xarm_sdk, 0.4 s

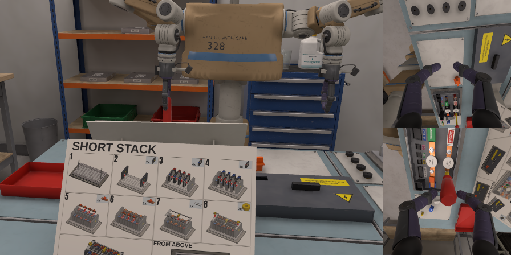R 393 -213 225, 2 -3 -100, 100 10 1, 38, tips 0 -28 146, 0 27 147. L 347 332 226, 0 0 -100, 100 0 0, 24, tips 0 20 146, 0 -20 146. Base. Camera 1551 25 537, -94 -12 -32, -13 99 1
right.set_servo_cartesian([393.3, -213.2, 224.8, 179.2, 1.7, 95.6])
right.set_gripper_position(259)
right.move_thumb(0.0, -27.8, 145.6)
right.move_index(0.0, 27.2, 146.5)
left.set_servo_cartesian([347.4, 331.7, 225.8, -180.0, 0.1, 89.7])
left.set_gripper_position(163)
left.move_thumb(0.0, 20.3, 145.7)
left.move_index(0.0, -20.4, 146.2)
base.move(0.0, 0.0, 0.0)

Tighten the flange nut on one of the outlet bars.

right.set_servo_cartesian([393.7, -212.4, 222.8, 179.9, 0.6, 126.0])
right.move_thumb(0.0, -27.5, 145.6)
right.move_index(0.0, 27.4, 146.5)
left.set_servo_cartesian([347.4, 331.7, 225.8, -180.0, 0.0, 89.7])
left.set_gripper_position(164)
left.move_thumb(0.0, 20.4, 145.6)
left.move_index(0.0, -20.5, 146.1)
base.move(0.0, 0.1, 0.0)
